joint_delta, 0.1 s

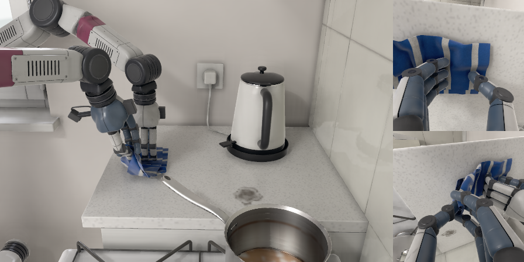R joints 141 20 62 86 121 59 147, 664 -25 1012, 23 28 -93, -1 96 28, 0, tips 0 -6 145, 23 -4 145, 0 11 149, -23 -5 145. L joints 143 6 32 70 -32 -65 -59, 684 124 929, -1 0 -100, -1 100 0, 35, tips 0 27 145, 23 -25 147, 0 -26 146, -23 -25 146. Torso joints 120. Camera 843 -807 1416, -2 91 -41, 100 2 0

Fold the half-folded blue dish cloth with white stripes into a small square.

R509475499477494517496500t500510495i500500500m500487496r500500500 L499499499501498503501501t500500500i500500501m500500500r500500500
